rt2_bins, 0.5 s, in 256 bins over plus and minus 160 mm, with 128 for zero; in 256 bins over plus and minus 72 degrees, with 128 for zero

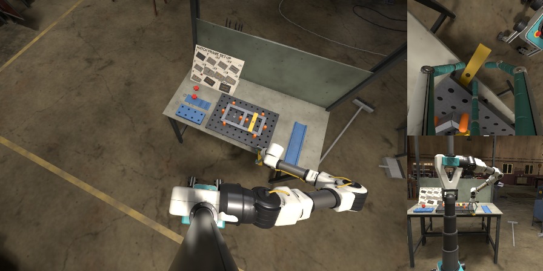R 363 -387 840, 13 0 -99, 1 100 0, 55, tips 0 -34 199, 29 17 199, -29 17 200. Base. Camera 28 -6 2042, 36 4 -93, 11 -99 -1

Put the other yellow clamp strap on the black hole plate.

0 129 128 122 128 128 128 175 128 128 128 128 128 128 128 128 128 128 128 128
